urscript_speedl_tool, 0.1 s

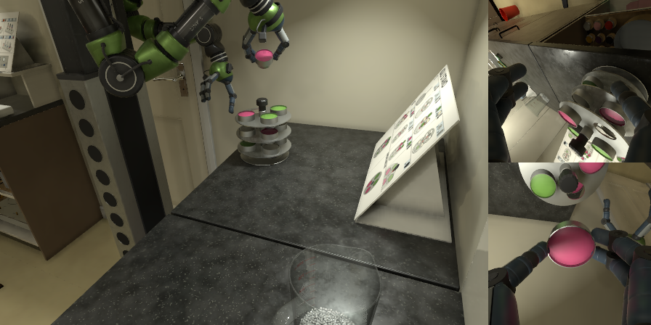R 45 175 945, -4 86 50, -100 -8 6, 44, tips 0 -31 145, 12 31 146, -12 31 146. L -109 336 1041, -11 72 -69, 64 58 50, 96, tips 0 57 146, 12 -56 147, -12 -56 147. Base. Camera 1353, -4 48 88, 100 7 0

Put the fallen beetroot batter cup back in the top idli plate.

speedl(in_tool([-0.054, 0.019, 0.077, 0.02, 0.54, -0.21]), a=5) # right
rq_move(195) # right
set_thumb([0.000, 0.000, 0.000]) # right
set_index([0.000, 0.000, 0.000]) # right
set_middle([0.000, 0.000, 0.000]) # right
speedl(in_tool([0.034, 0.101, -0.022, -0.45, 0.25, 0.46]), a=5) # left
rq_move(57) # left
set_thumb([0.000, 0.000, 0.000]) # left
set_index([0.000, 0.000, 0.000]) # left
set_middle([0.000, 0.000, 0.000]) # left
set_base([0.000, 0.000, 0.00])
